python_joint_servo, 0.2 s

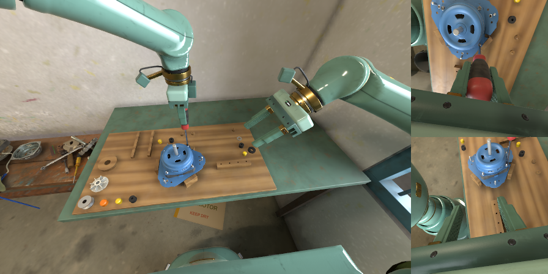R joints 73 67 -55 124 -87 81 -62, 401 -167 247, -1 71 -71, 100 1 -1, 58. L joints 140 -1 -137 83 165 -73 157, 505 24 236, 0 1 -100, 100 -7 0, 29. Torso joints 293. Base. Camera 161 -9 526, 65 -7 -75, -11 -99 0
right.servo_j([1.276, 1.176, -0.962, 2.159, -1.527, 1.410, -1.089])
right.gripper.move(0.058)
left.servo_j([2.451, -0.017, -2.392, 1.457, 2.883, -1.269, 2.733])
left.gripper.move(0.029)
torso.move(0.293)
base.move(0.000, 0.000, 0.000)

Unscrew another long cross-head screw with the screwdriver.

right.servo_j([1.278, 1.175, -0.962, 2.160, -1.527, 1.411, -1.087])
left.servo_j([2.394, 0.065, -2.257, 1.456, 2.769, -1.373, 2.631])
left.gripper.move(0.000)
